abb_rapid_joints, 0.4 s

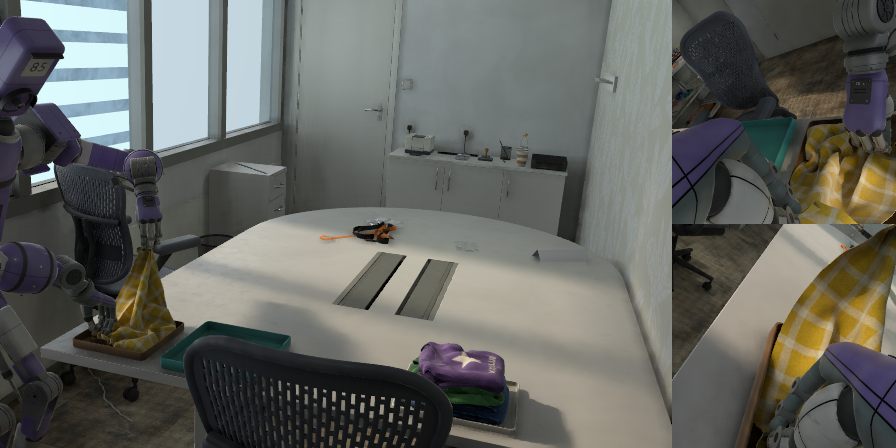R joints 83 44 -97 108 64 -35 -11, 384 -43 23, 0 -2 -100, 21 98 -2, 0, tips 17 45 124, 21 56 125, 4 50 125, -13 49 122. L joints 70 66 -50 132 69 -63 11, 412 152 212, 0 0 -100, -66 75 0, 0, tips 15 -41 125, 20 -51 126, 4 -49 126, -12 -47 122. Torso joints 436. Base. Camera 1398 -1446 782, -26 93 -26, 96 28 6
T_ROB_R: MoveAbsJ [83.4,44.3,-96.8,108.4,64.4,-35.5,-11.4], vmax, fine, tool0;
T_ROB_R: g_MoveTo 0.0;
T_ROB_R: Set_thumb [16.9,45.2,123.7];
T_ROB_R: Set_index [20.8,55.8,124.7];
T_ROB_R: Set_middle [4.1,49.7,125.4];
T_ROB_R: Set_ring [-12.5,49.1,121.8];
T_ROB_L: MoveAbsJ [70.0,65.8,-49.7,131.7,69.1,-63.0,10.8], vmax, fine, tool0;
T_ROB_L: g_MoveTo 0.0;
T_ROB_L: Set_thumb [14.5,-41.0,125.0];
T_ROB_L: Set_index [20.5,-51.3,125.9];
T_ROB_L: Set_middle [4.2,-49.2,125.8];
T_ROB_L: Set_ring [-12.4,-47.1,121.5];
Set_torso [435.7];
Set_base [0.0,0.0,0.0];

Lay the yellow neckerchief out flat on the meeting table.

T_ROB_R: MoveAbsJ [83.9,46.8,-93.2,113.9,60.1,-39.2,-1.9], vmax, fine, tool0;
T_ROB_R: Set_thumb [18.4,69.9,111.8];
T_ROB_R: Set_index [20.0,42.2,119.1];
T_ROB_R: Set_middle [4.8,40.9,121.0];
T_ROB_R: Set_ring [-12.5,49.0,121.8];
T_ROB_L: Set_thumb [18.4,-71.7,110.3];
T_ROB_L: Set_index [19.3,-32.2,117.0];
T_ROB_L: Set_middle [5.1,-40.5,121.5];
T_ROB_L: Set_ring [-12.4,-47.0,121.5];
Set_base [0.0,-0.1,0.0];
